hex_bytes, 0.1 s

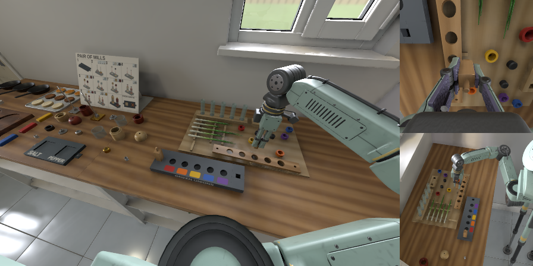R 233 405 364, 1 100 1, 24 -1 97, 23. Base. Camera 501, 0 71 71, 100 0 0

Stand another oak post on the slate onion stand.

87E6E580E800800800FE1800800800
